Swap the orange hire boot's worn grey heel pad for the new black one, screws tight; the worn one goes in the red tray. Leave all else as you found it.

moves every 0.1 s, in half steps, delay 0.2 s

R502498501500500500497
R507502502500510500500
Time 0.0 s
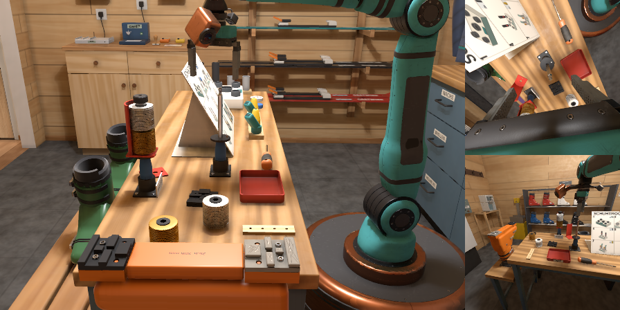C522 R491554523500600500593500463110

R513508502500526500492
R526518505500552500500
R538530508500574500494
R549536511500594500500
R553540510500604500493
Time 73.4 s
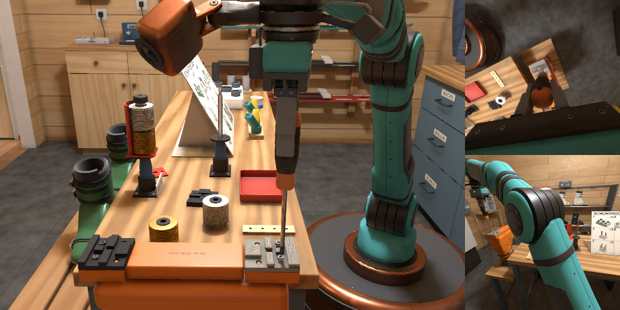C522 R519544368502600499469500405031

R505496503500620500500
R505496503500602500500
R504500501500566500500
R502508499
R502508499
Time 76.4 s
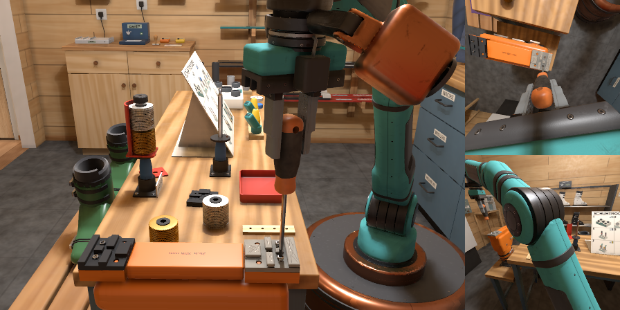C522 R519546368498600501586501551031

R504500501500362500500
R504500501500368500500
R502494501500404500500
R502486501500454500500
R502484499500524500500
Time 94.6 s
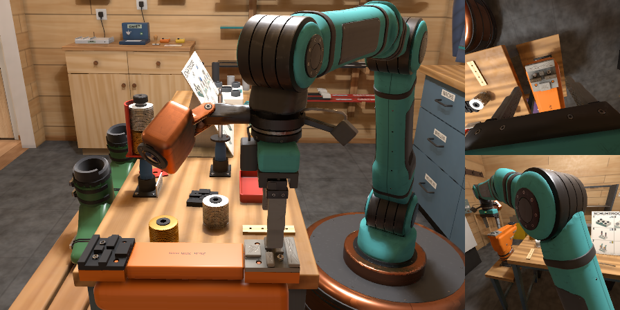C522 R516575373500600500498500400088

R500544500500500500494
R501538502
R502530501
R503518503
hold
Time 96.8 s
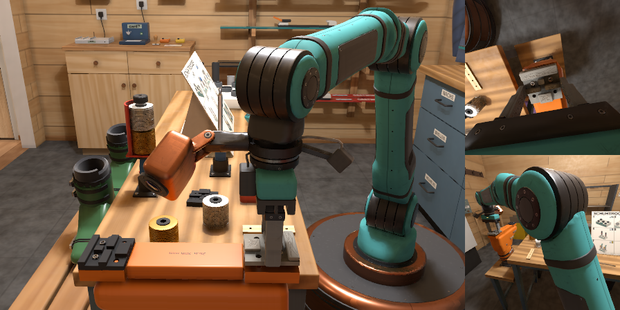C522 R516584373500600500498500400067

R507446546
R508460587
R510490624
R510512637
R505528642
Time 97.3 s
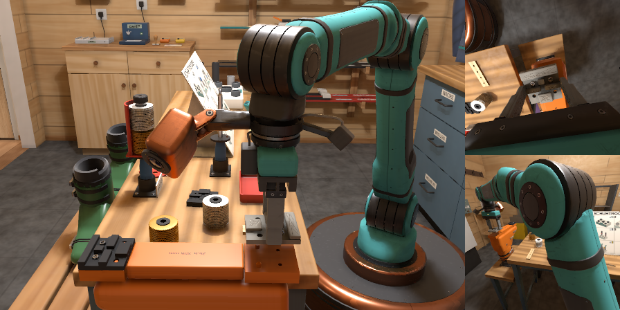C522 R516577379500600500498500400067

R502530647
R504526651
R509524649501498502500
R511524647
R512528644
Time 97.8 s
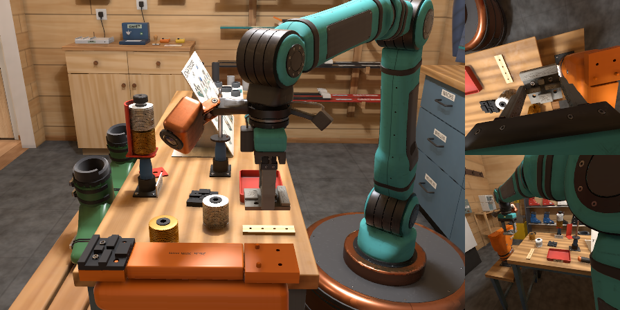C522 R517582410501600499498499400067

R513528642
R515530641
R513528640
R509528639
R509528641
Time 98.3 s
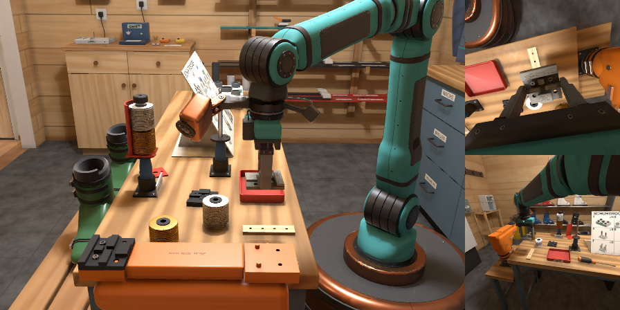C522 R519588441500600499499499400067

R512530644
R515532648
R515534646
R513542627
R508550602
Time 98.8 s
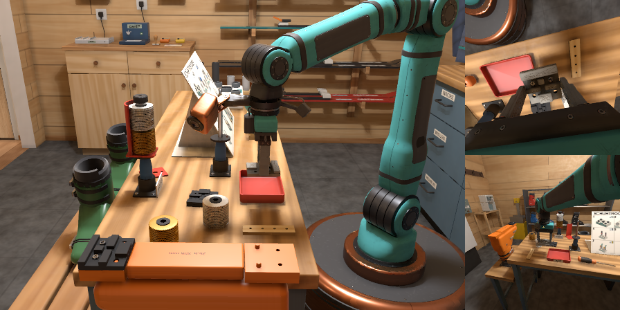C522 R521596472500600499499499400067

R505550563
R501544531
R501528510
hold
hold
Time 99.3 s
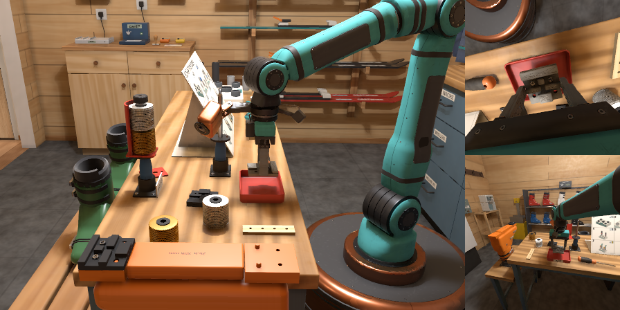C522 R522606491500600499499499400067

hold
hold
R503516503
R503536503
R503548503500498500500
R502546501
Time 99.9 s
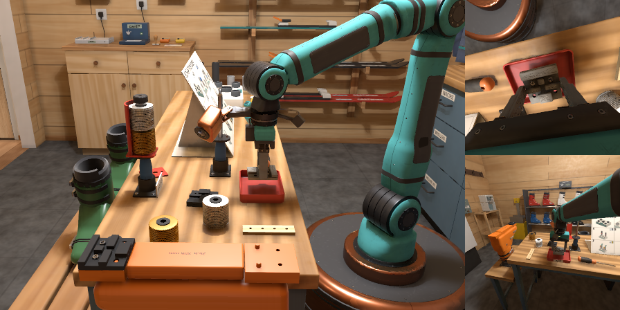C522 R522608492500600500499500400067

R502536501
R502526501
R502516501
hold
hold
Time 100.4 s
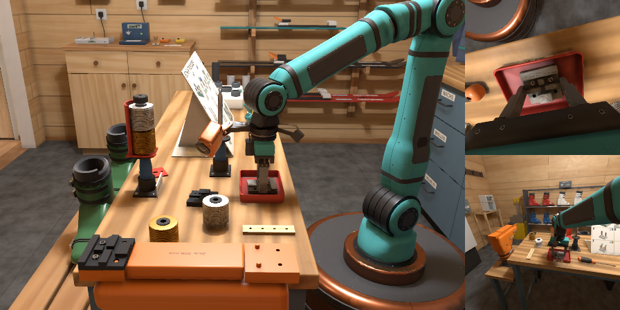C522 R522618492500600500500500400067

R502498501
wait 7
R502498501500500500516
hold
hold
hold
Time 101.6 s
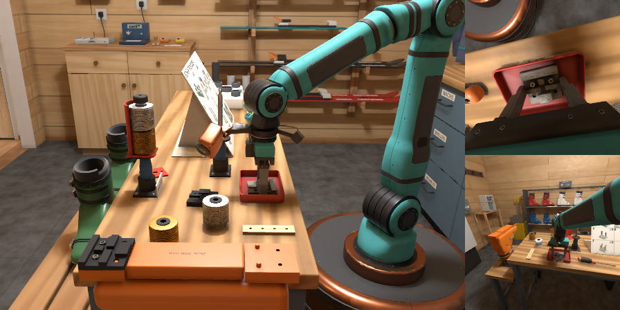C522 R522619492500600500500500400072

hold
R502482499
R501462496500496500500
R502454493500478500500
R504468493500448500460
R506486492500420500460
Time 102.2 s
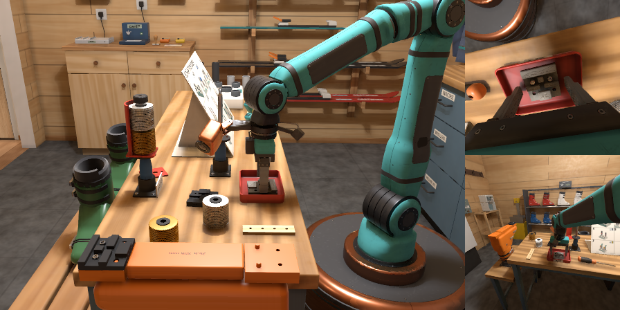C522 R522615492500600500501500400083

R508496491500402500460
R510498491500394500460
R510498491500390500475
R510498491498390501500
R508498491498394501500
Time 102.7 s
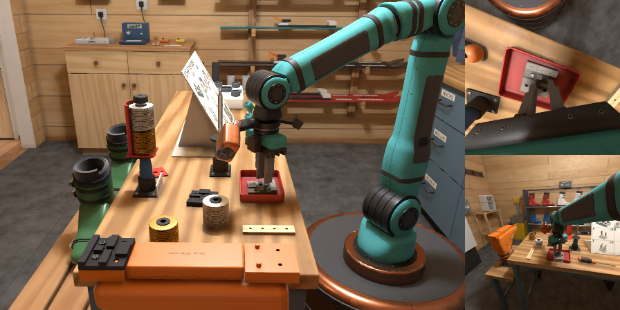C522 R523613490500600501561501420017

R509498493500404500500
R509498493500416500500
R507498496499434498500
R504498499499452498500
R502498501499472498500
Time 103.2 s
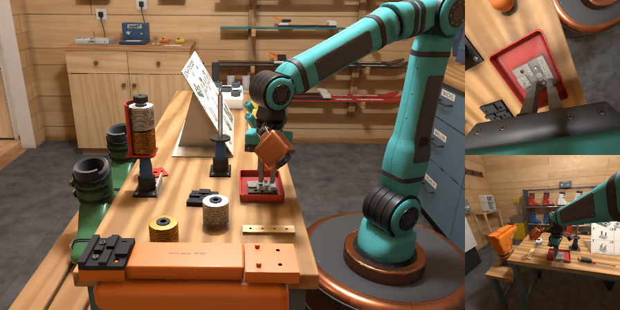C522 R525613488499600500598501483018

hold
R502498501500496500500
hold
hold
hold
hold
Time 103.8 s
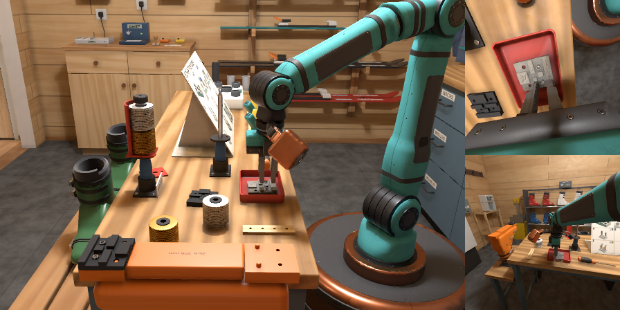C522 R525613488500600500600500500018

R502506501
R501514502
R501520502
R500518500
R502512499
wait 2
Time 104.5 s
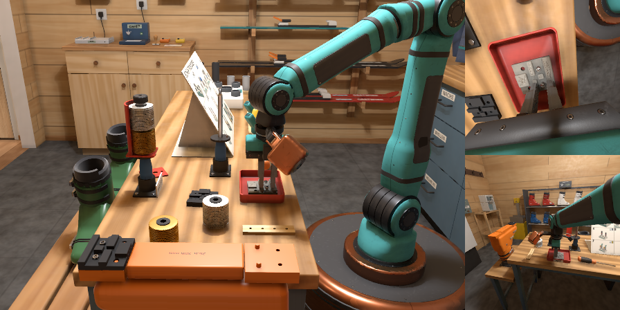C522 R525616488500600500600500500018

hold
R502500501500500500496
hold
R502498501500500500496
R502498501500500500496
hold
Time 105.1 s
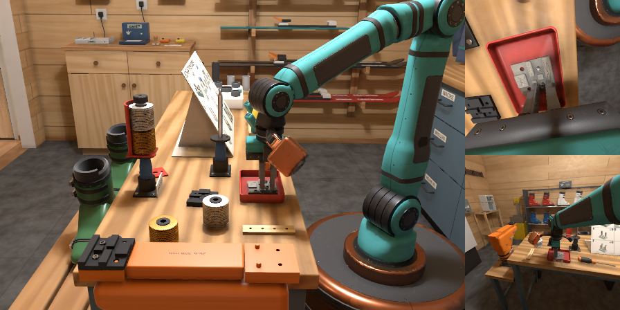C522 R525617487500600500600500500014

R502500501500500500497
hold
hold
hold
R500500500500500500497
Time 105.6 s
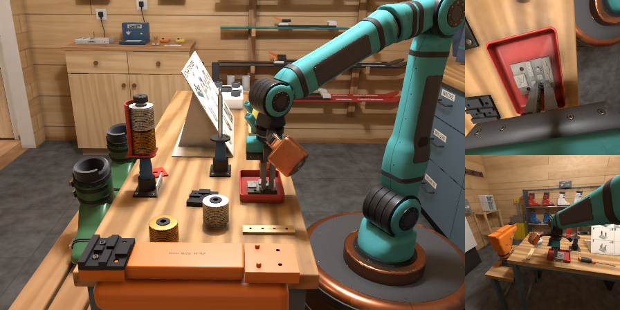C522 R525617488500600500600500500008

hold
hold
R502490501
R501480502
R496458501
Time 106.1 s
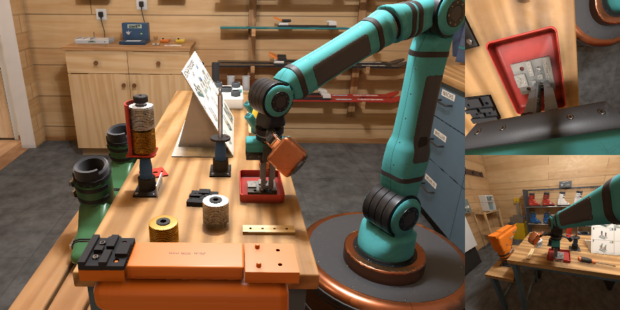C522 R525617487500600500600500500008

R485444498498502501500
R447442490498504501500
R407452481500506500500
R372472468500508500500
R359488459502508499500
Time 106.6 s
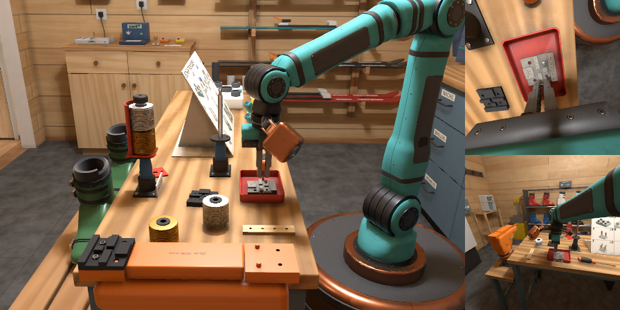C522 R520608486500600499600500499008

R357496458500508500500
R360498463501508502500
R382512471501508502500
R410526478
R451540487
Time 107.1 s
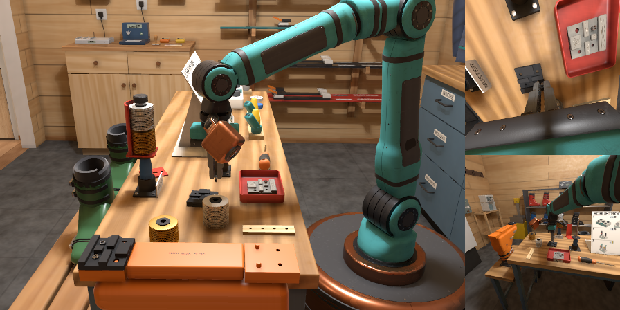C522 R490605478501600500600499492008

R480540497
R499528502499500502500
hold
hold
hold
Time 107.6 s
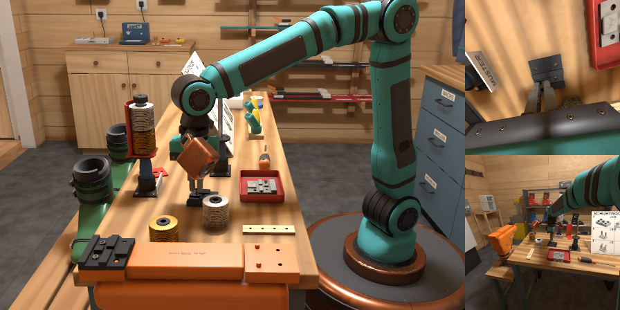C522 R481613476500600500600500491008

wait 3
R500498500
R498502501
R496504499
R498508501
R500508500
R502510501
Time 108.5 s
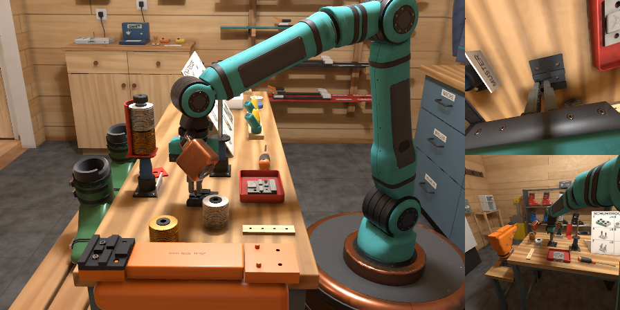C522 R480614476500600500600500491008

R502510499
R502512499
R502510499
hold
hold
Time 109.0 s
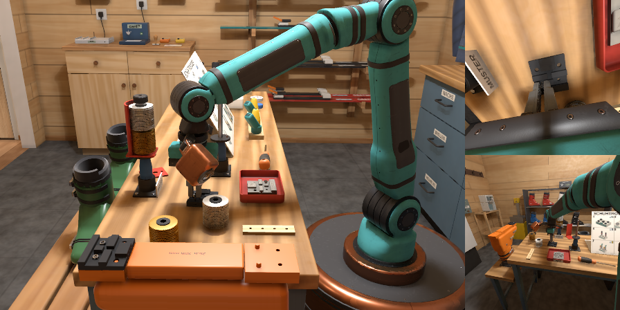C522 R480617475500600500600500491008

hold
R502496499500500500509
hold
hold
R502498501
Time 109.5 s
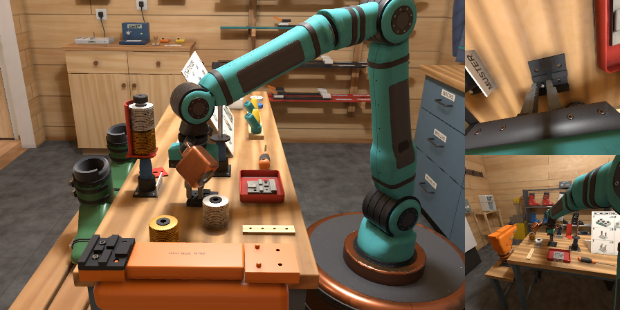C522 R480617475500600500600500491017

R502494501
R507472504
R517448508
R553440524500496500500
R593448542500494500500
R627464557500492500500
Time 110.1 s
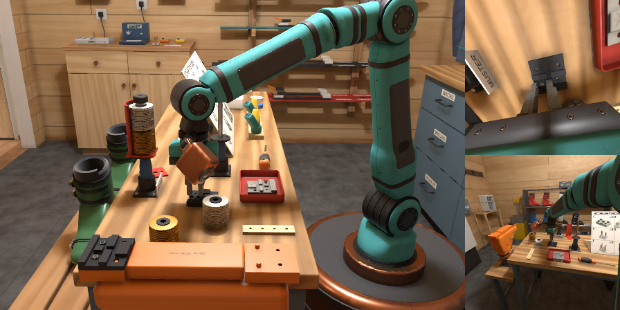C522 R481614476500600500600500491017

R643474565500492500500
R645482563500490500500
R640488560500490500500
R623502552500492500500
R602518546499494498500
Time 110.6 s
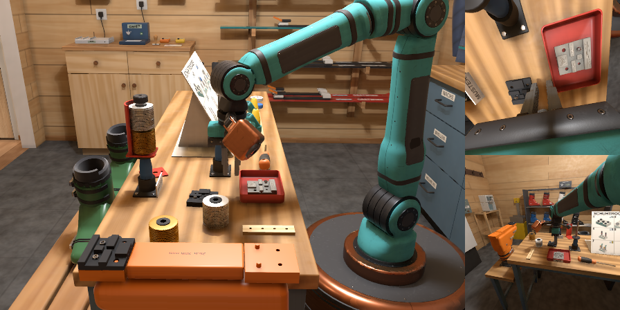C522 R505606487499600500600501496017

R567534531501496498500
R534538517
R512528507
R503514503
hold
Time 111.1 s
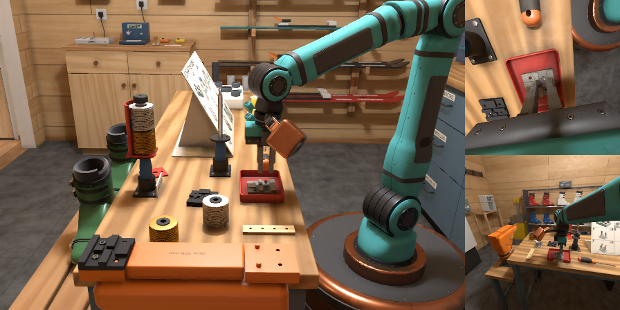C522 R525611496500600500600500501017

hold
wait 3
R502508501
R503518503
R503522503
R501518502
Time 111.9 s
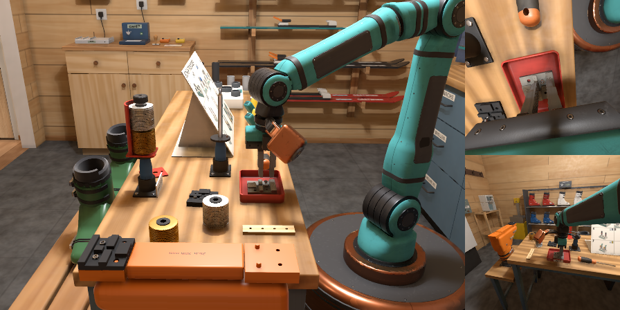C522 R525613496500600500600500501017

R501510502
hold
R502500501
R502500501498500501496
hold
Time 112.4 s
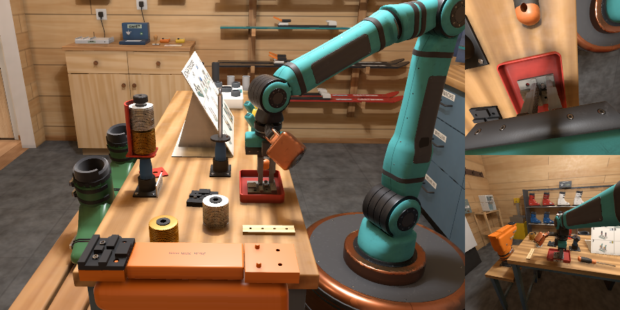C522 R525617496500600500600500501017

R502500501500500500496
R502500501500500500497
R501500502500500500497
hold
R502500501500500500497
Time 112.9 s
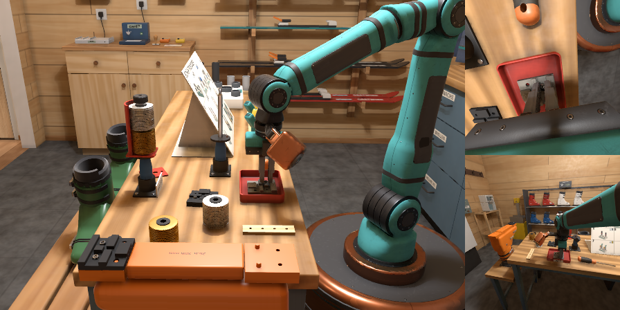C522 R525617496500600500600500501010

hold
hold
R501492502
R501482502
R498462501
R490448495
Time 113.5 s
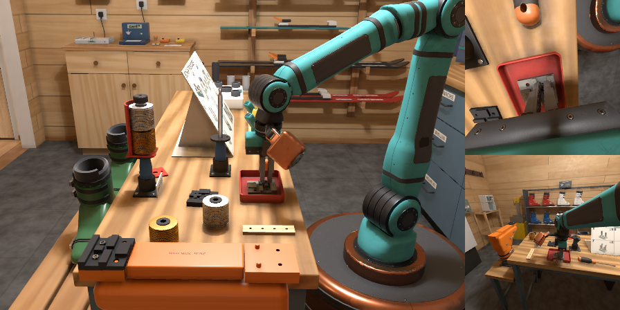C522 R525617496500600500600500501008

R460444476500504500500
R425452455500506500500
R393466437500508500500
R378480429500510500500
R373488428500510500500
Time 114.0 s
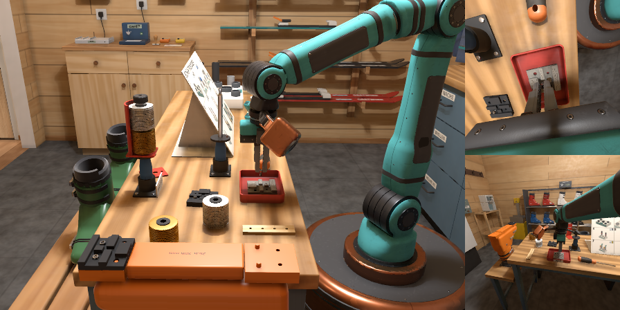C522 R519607493500600500600500499008

R378496431500510500500
R401516445501508502500
R429536462499506502500
R462546482499504502500
R484544494
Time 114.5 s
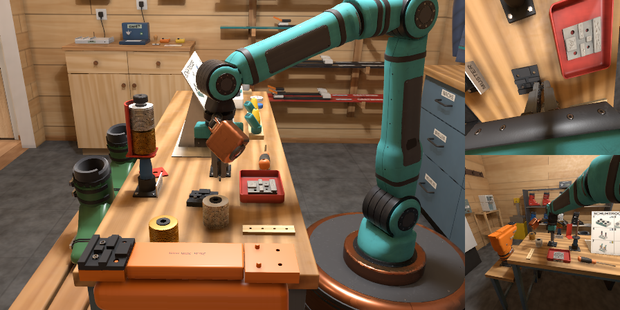C522 R493606478501600500600499492008

R498528501
hold
hold
hold
hold
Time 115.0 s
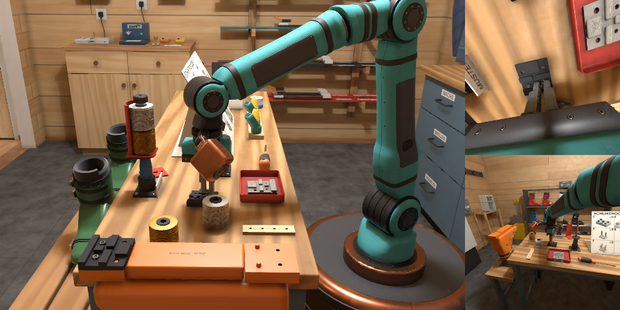C522 R488614475500600500600500490008

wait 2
R504498501
R508500500
R508502500
R506504498
R504506499
R504508499
R504510499
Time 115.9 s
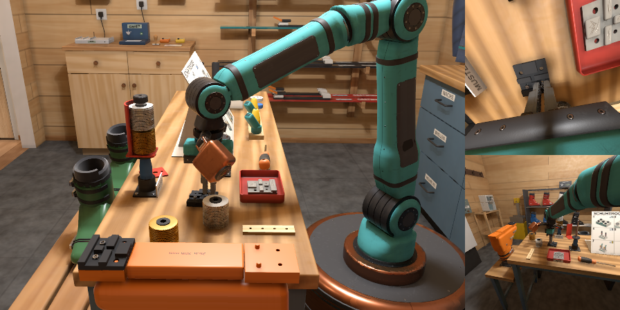C522 R489615475500600500600500491008

R502510499
R502510499
R502498501
hold
hold
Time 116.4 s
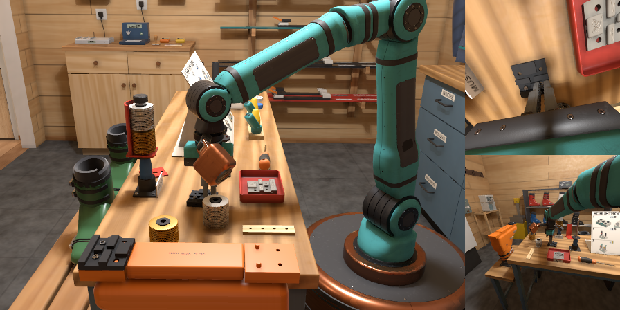C522 R489616475500600500600500491008

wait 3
R502486501
R502476501
R502476499
hold
hold
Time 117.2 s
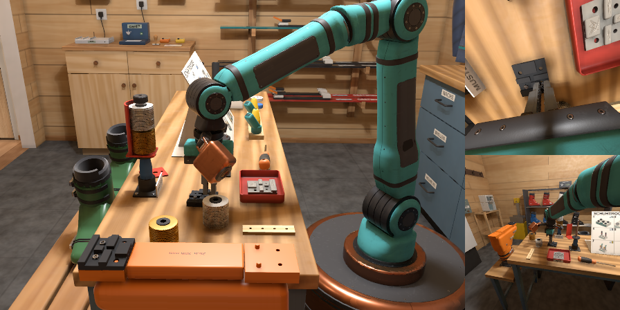C522 R489614475500600500600500491008

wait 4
R502498501
R501504504
R499506504
R499508502
R501508502
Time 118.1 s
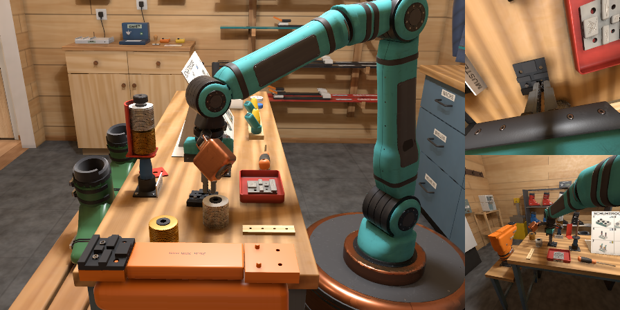C522 R489614475500600500600500491008

R501508502
R502510501
R502510501
R502508501
hold
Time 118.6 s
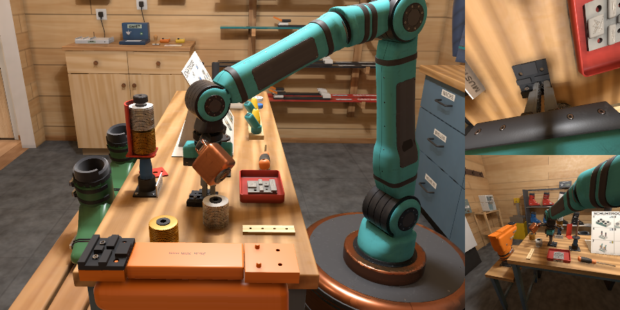C522 R489616475500600500600500491008

hold
hold
R502498501500500500509
hold
hold
hold
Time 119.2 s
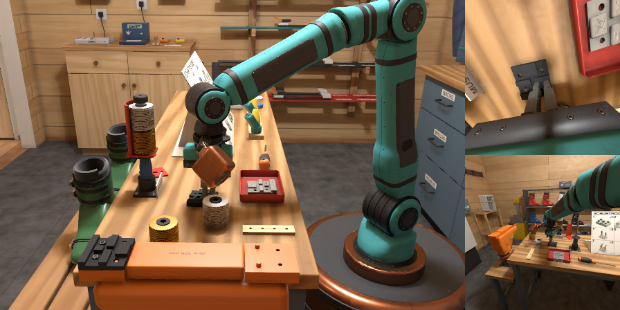C522 R489617475500600500600500491010

R502494499
R501486502
R497480505500500500511
R493480510
R489484513500500500526
R485490515
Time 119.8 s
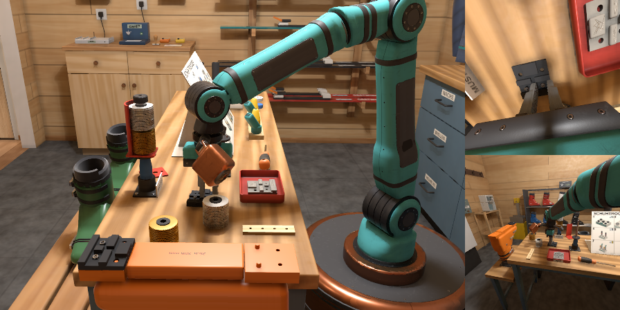C522 R488616475500600500600500491028

R485494515500502500531
R489506512
R494516508500502500512
R497526503
R500528500
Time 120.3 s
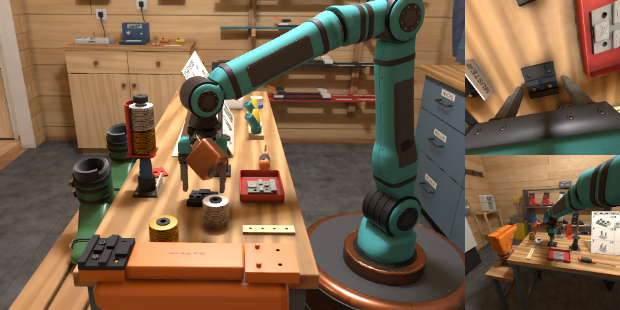C522 R485615478500600500599500490079

R500520500
hold
hold
R502496501501500502503
hold
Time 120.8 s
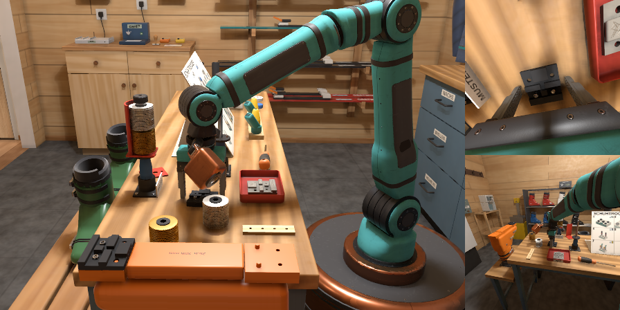C522 R484620478500600500599500489086

R502496501500500500495
hold
R502498499500500500460
R502498499500500500460
R502498501500500500460
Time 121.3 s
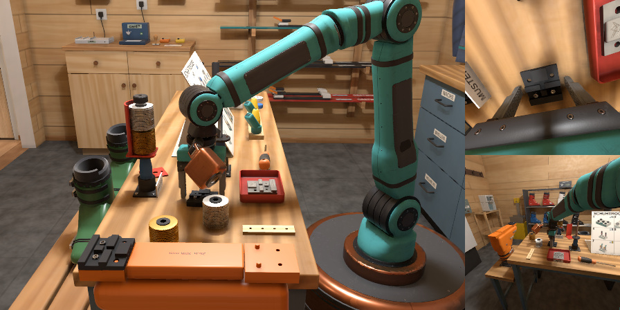C522 R485620478500600500599500489084

R502498501500500500490
R502498501501500502490
R502494501500500500490
R502490501
R502482501
R503478503
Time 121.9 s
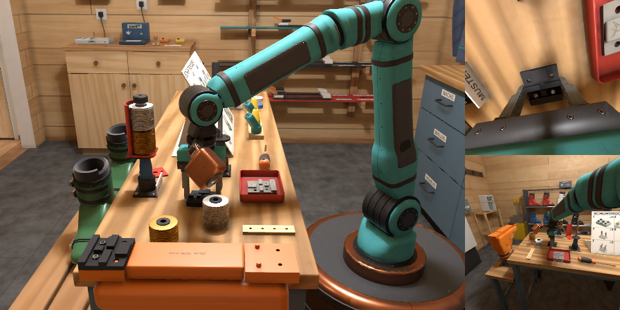C522 R485620478500600500599500489067

hold
R502490501
hold
hold
R504470499499498502500
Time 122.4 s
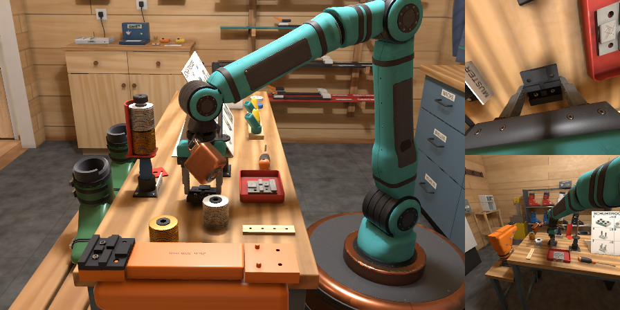C522 R485617479500600500599500489067

R506442492499496502500
R513408471501486502500
R522394446500474500500
R536402409500460500500
R548418382499448498500
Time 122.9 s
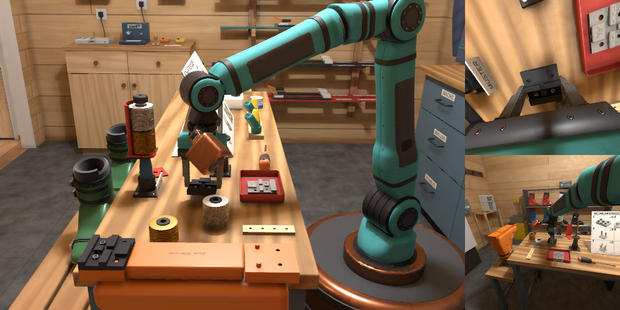C522 R485609477499600500600501492067

R551438365499442498500
R547446360499438498500
R545450358500438500500
R545450358500436500500
R549452357498436501500
